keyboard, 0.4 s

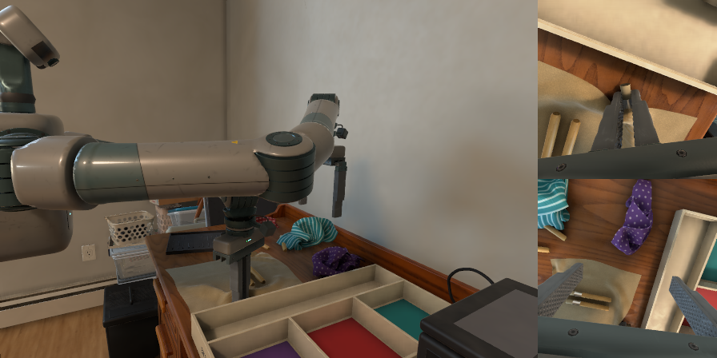R 138 221 808, 0 100 0, 52 0 -85, 128. L -59 409 658, 0 100 0, -55 0 -84, 13. Base. Camera 423, 0 18 98, 100 -2 0

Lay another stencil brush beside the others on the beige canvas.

L> d10 r15 s5 k5 l7 x5
